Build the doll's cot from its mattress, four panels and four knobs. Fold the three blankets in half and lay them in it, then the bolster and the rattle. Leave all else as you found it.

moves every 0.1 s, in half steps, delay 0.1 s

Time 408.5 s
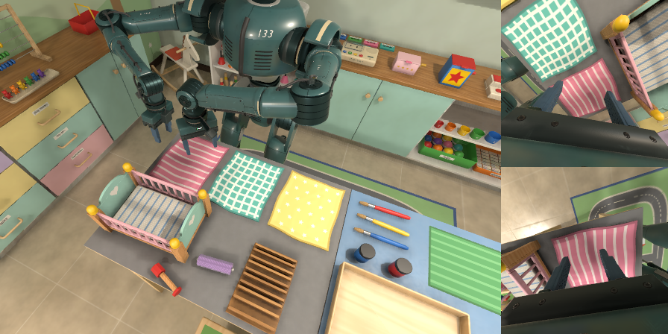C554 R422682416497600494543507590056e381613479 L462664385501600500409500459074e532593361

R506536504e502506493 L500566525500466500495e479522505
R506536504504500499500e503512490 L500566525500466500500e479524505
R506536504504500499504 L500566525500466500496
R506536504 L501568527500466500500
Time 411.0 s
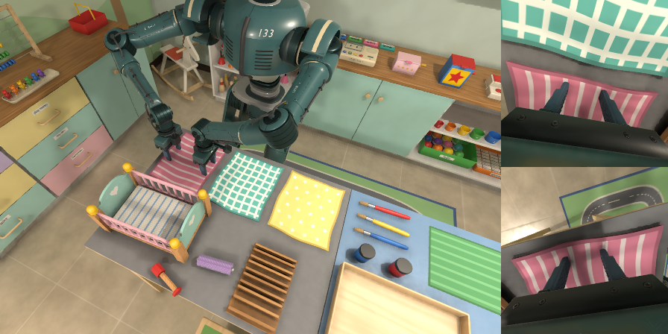C554 R425711418500600500544500590057e385626474 L462712400500600499456500410057e518621367

R498506501500500500490 L498508501503500501490
hold
L500506500
hold
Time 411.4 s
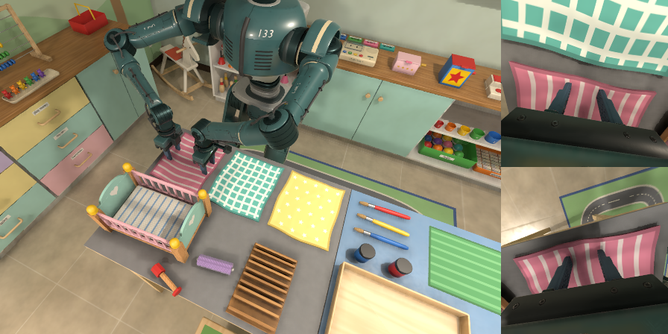C554 R425711418500600500544500590048e385626474 L462711400500600500456500410048e519621367

R498506501500500500493 L500508500500500500493
hold
R498506501500500500493 L502506499499500498493
hold
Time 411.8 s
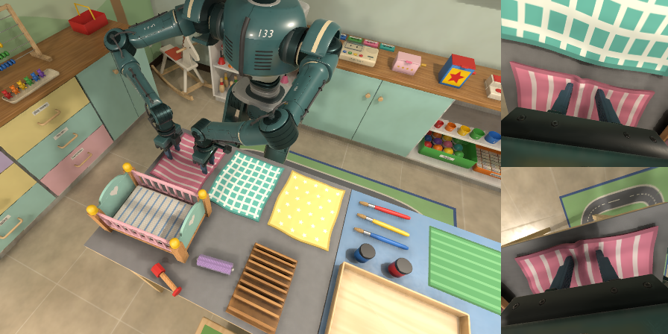C554 R425711418500600500544500590038e385626474 L462711400500600500456500410038e518621367

R498506501500500500494 L502508499500500500494
hold
R498506501500500500493 L502506499502500499493
hold
